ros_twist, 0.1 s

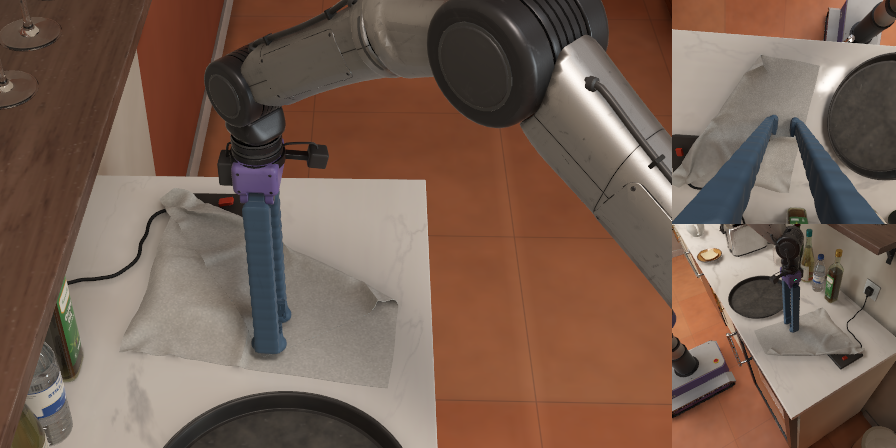R 649 -600 947, -1 0 -100, 5 100 0, 32. Camera 508 482 2085, 3 -75 -66, -100 -3 -1

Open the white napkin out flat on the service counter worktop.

twist: {linear: {x: 0.000, y: 0.001, z: -0.030}, angular: {x: 0.00, y: 0.01, z: 0.07}}
gripper: {position: 0.032}
